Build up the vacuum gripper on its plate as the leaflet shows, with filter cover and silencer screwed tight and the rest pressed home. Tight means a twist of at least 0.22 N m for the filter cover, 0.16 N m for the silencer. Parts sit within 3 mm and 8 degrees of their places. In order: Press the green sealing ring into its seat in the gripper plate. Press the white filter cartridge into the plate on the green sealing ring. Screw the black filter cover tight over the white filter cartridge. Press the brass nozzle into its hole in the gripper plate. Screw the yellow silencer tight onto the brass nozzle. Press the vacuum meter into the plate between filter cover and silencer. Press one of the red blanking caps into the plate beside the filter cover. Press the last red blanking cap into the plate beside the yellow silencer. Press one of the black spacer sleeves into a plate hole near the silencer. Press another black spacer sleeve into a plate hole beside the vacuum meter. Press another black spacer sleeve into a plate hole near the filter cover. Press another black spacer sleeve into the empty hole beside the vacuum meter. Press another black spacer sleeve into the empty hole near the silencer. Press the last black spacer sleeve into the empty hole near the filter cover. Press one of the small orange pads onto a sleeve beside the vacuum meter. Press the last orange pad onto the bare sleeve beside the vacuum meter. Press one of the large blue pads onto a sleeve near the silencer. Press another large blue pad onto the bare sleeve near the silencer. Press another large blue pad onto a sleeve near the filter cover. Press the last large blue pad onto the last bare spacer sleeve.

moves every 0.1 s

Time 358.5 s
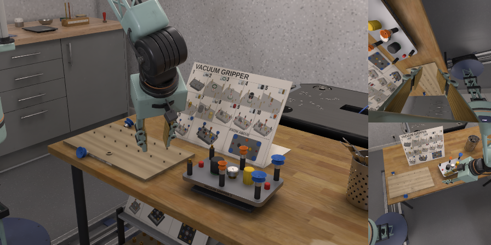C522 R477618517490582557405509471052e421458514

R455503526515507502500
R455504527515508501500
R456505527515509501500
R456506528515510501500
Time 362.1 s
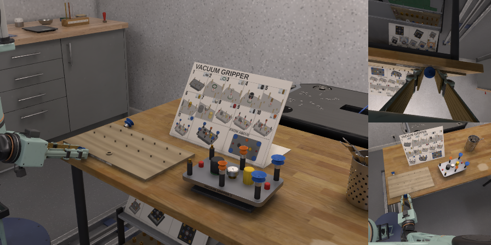C522 R408656574559537572422500563038e392521463

hold
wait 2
R500498500
R500496499
R499492498
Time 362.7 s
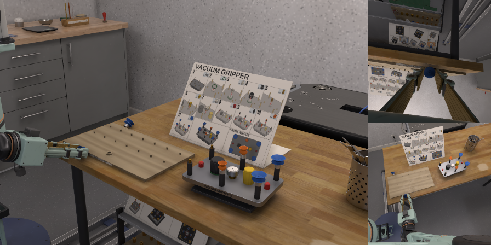C522 R407655574559537572422500563038e392520463

R499487497
R499481496
R500476496
R501471496501498500500
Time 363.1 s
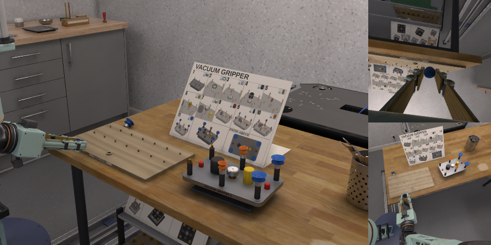C522 R407646572559538572422500563038e390511463

R502469497501496500500
R504471498501492501500
R505474501501488502500
R506478502501485503500
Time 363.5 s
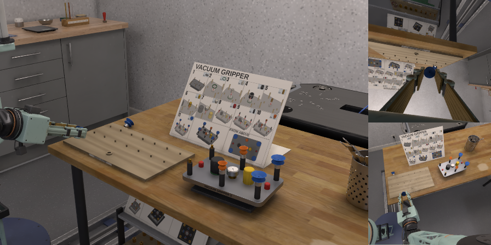C522 R409634572548539579415498553038e393492468

R506481502500483504500
R506483499498482505500
R507484496496482505500
R508484491494482506500
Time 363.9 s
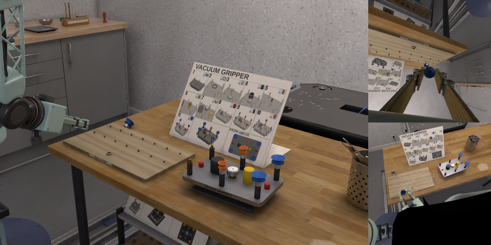C522 R411627571525544586405493531038e402473483

R510485488492483506500
R513486485491484506500
R516488483489485505500
R521490478488486505500
